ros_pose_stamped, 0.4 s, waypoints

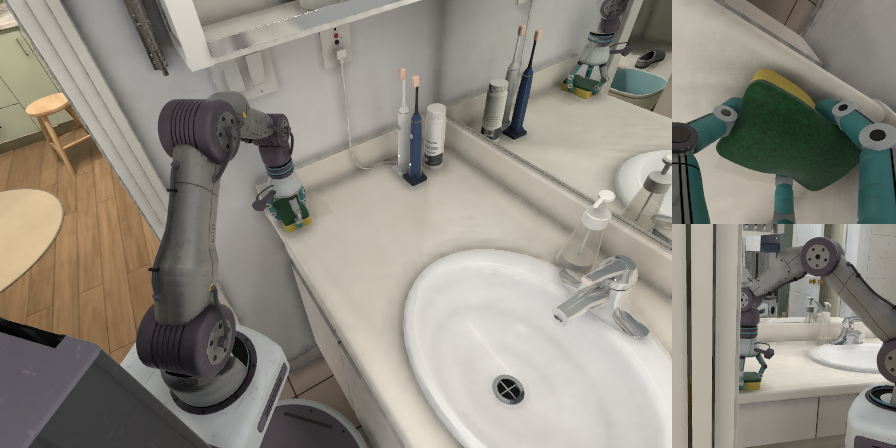R 461 26 834, 0 0 -100, 71 71 0, 55, tips 0 -37 124, 28 16 125, -28 16 124. Camera -135 -347 1446, 66 29 -69, 29 -95 -12
pose: {position: {x: 0.4611, y: 0.0259, z: 0.8340}, orientation: {x: 0.383, y: 0.924, z: 0.000, w: 0.000}}
gripper: {position: 0.0547}
thumb: {thumb_x: 0.0000, thumb_y: -0.0368, thumb_z: 0.1237}
index: {index_x: 0.0283, index_y: 0.0163, index_z: 0.1245}
middle: {middle_x: -0.0282, middle_y: 0.0163, middle_z: 0.1243}

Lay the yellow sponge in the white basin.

pose: {position: {x: 0.4601, y: 0.0225, z: 0.8442}, orientation: {x: 0.380, y: 0.925, z: -0.002, w: -0.002}}
gripper: {position: 0.0394}
thumb: {thumb_x: 0.0000, thumb_y: -0.0332, thumb_z: 0.1232}
index: {index_x: 0.0217, index_y: 0.0130, index_z: 0.1234}
middle: {middle_x: -0.0215, middle_y: 0.0123, middle_z: 0.1227}
